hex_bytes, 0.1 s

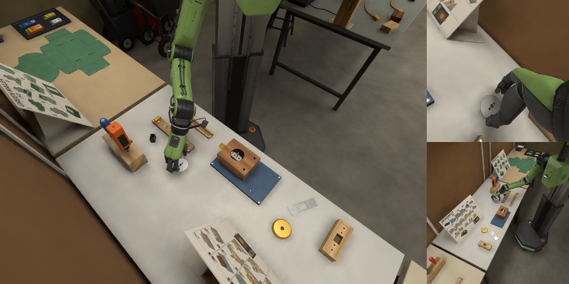R -129 768 401, -1 100 -2, -39 -2 -92, 61, tips 15 4 124, 21 77 126, 4 85 125, -11 46 114. Base. Camera 806, 0 84 54, 100 -1 0

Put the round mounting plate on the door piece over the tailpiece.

80080080080080080059E7FF7C88007E587F7F580D73F7118067C973B800800800
